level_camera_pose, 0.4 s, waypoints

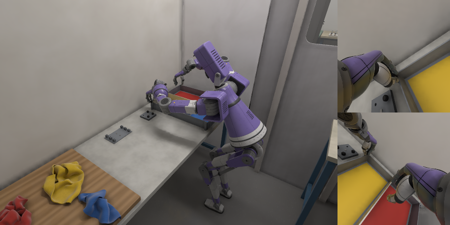R 74 768 1729, 0 100 0, -92 0 40, 39, tips 15 20 125, 21 74 126, 4 74 126, -13 75 122. L -168 875 1626, -1 100 1, 79 1 -61, 9, tips 15 -35 124, 22 -56 125, 4 -62 125, -13 -53 122. Base. Camera 1760, -1 52 85, 100 2 0
R518692682500600500408500540039t500500500i500500500m500500500r500500500 L458719657499600501579501439009t500500500i500500500m500500500r500500500 B500500500

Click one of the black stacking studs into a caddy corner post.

R518692682500600500409500541039i499500500r500498500 L459722656500600500579500439000t504478492i498512495m501514494 B499500500
